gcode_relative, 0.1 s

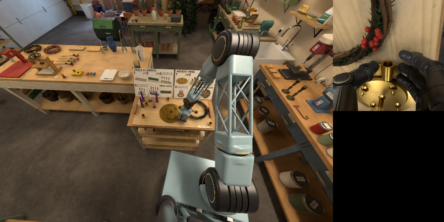R 602 202 40, 11 11 -99, -99 7 -10, 40, tips 0 -33 176, 30 30 178, 0 31 178, -30 31 178. Camera 10 220 965, 55 13 -83, 23 -97 0

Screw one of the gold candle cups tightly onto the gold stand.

G91 G1 X0.0 Y0.0 Z0.0 A0.0 B0.0 C0.0 S31.2
M100 (thumb) 0.0 3.0 0.0
M100 (index) 0.0 -3.0 0.0
M100 (middle) 0.0 -4.0 0.0
M100 (ring) 0.0 -3.0 0.0
